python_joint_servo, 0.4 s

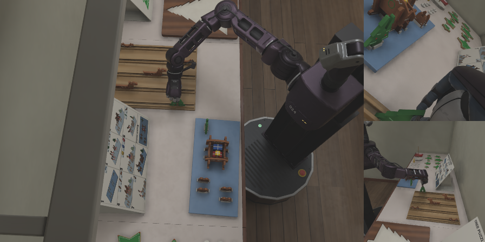R joints 107 90 -126 94 124 -49 -65, 396 -400 89, 0 0 -100, 63 78 0, 0, tips 13 31 104, 14 48 105, 5 37 61, -8 34 54, -18 33 49. Torso joints 655. Base. Camera 783 136 1485, -22 -29 -93, -80 60 0
arm.servo_j([1.860, 1.571, -2.203, 1.643, 2.163, -0.848, -1.140])
arm.gripper.move(0.000)
arm.move_thumb(0.013, 0.031, 0.104)
arm.move_index(0.014, 0.048, 0.105)
arm.move_middle(0.005, 0.037, 0.061)
arm.move_ring(-0.008, 0.034, 0.054)
arm.move_little(-0.018, 0.033, 0.049)
torso.move(0.655)
base.move(0.000, 0.000, 0.000)

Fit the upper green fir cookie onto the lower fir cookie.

arm.servo_j([1.900, 1.601, -2.135, 1.670, 2.106, -0.938, -1.062])
arm.move_thumb(0.013, 0.034, 0.103)
arm.move_index(0.014, 0.045, 0.104)
arm.move_middle(0.005, 0.037, 0.058)
arm.move_ring(-0.009, 0.034, 0.053)
arm.move_little(-0.018, 0.033, 0.048)
